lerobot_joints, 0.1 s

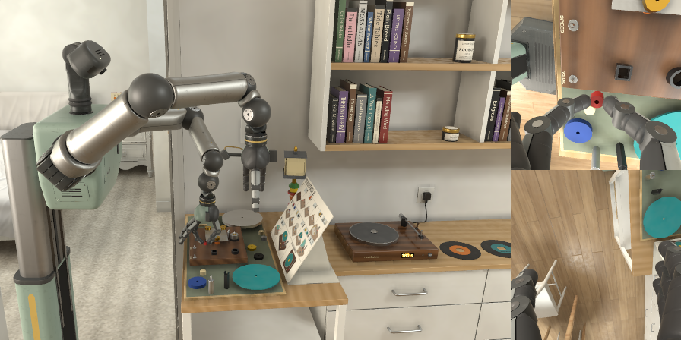R joints 132 26 -121 86 -83 38 52, 571 -199 453, 0 0 -100, 0 100 0, 126, tips 0 -75 145, 23 74 147, 0 74 147, -23 74 147. L joints 87 45 -111 117 -71 -9 -13, 405 209 112, -6 -1 -100, 99 10 -6, 12, tips 0 17 145, 23 -91 138, 0 -13 146, -23 -90 138. Torso joints 834. Base. Camera 519 -1475 954, 4 95 -32, 100 -3 2
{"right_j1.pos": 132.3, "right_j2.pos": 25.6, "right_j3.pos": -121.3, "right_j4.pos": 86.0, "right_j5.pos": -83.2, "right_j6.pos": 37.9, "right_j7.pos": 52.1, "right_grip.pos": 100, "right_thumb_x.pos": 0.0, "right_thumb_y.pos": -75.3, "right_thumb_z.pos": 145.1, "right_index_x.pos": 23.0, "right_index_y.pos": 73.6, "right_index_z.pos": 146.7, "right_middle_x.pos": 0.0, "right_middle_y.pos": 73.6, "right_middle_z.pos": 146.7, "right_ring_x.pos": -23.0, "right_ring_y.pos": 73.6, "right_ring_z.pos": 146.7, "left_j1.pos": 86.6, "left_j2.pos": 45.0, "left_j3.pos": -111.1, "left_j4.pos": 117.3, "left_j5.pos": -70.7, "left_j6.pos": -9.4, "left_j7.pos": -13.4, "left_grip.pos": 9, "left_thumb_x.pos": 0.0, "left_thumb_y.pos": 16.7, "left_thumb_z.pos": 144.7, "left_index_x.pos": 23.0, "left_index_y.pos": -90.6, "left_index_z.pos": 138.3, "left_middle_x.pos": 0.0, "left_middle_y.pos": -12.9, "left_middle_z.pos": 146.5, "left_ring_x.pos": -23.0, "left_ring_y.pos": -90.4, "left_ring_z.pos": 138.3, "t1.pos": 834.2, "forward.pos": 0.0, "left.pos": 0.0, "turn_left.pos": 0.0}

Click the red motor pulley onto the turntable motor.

{"right_j1.pos": 132.4, "right_j2.pos": 25.6, "right_j3.pos": -121.4, "right_j4.pos": 86.0, "right_j5.pos": -83.2, "right_j6.pos": 37.9, "right_j7.pos": 52.1, "right_grip.pos": 100, "right_thumb_x.pos": 0.0, "right_thumb_y.pos": -75.3, "right_thumb_z.pos": 145.1, "right_index_x.pos": 23.0, "right_index_y.pos": 73.6, "right_index_z.pos": 146.8, "right_middle_x.pos": 0.0, "right_middle_y.pos": 73.6, "right_middle_z.pos": 146.8, "right_ring_x.pos": -23.0, "right_ring_y.pos": 73.6, "right_ring_z.pos": 146.8, "left_j1.pos": 88.3, "left_j2.pos": 49.1, "left_j3.pos": -112.2, "left_j4.pos": 110.9, "left_j5.pos": -69.1, "left_j6.pos": -6.0, "left_j7.pos": -15.7, "left_grip.pos": 0, "left_thumb_x.pos": 0.0, "left_thumb_y.pos": 12.8, "left_thumb_z.pos": 143.4, "left_index_x.pos": 23.0, "left_index_y.pos": -90.4, "left_index_z.pos": 138.4, "left_middle_x.pos": 0.0, "left_middle_y.pos": -8.3, "left_middle_z.pos": 144.9, "left_ring_x.pos": -23.0, "left_ring_y.pos": -90.4, "left_ring_z.pos": 138.2, "t1.pos": 834.1, "forward.pos": 0.1, "left.pos": -0.1, "turn_left.pos": 0.0}
